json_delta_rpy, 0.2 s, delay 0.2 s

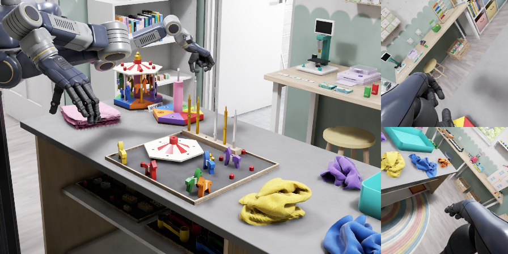R 297 -473 385, 1 0 -100, 94 -34 1, 96, tips 15 -12 123, 21 106 124, 4 106 125, -13 107 122, -28 104 102. L 586 512 226, 5 4 -100, -90 -42 -6, 10, tips 18 -29 106, 18 -65 108, 7 -43 74, -10 -40 66, -21 -39 60. Base. Camera 599 -1691 816, -2 94 -35, 100 3 2

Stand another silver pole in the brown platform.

{"left": {"position": {"x": 10.8, "y": -44.8, "z": 0.1}, "rotation": {"roll": -0.8, "pitch": 0.9, "yaw": 3.6}}}
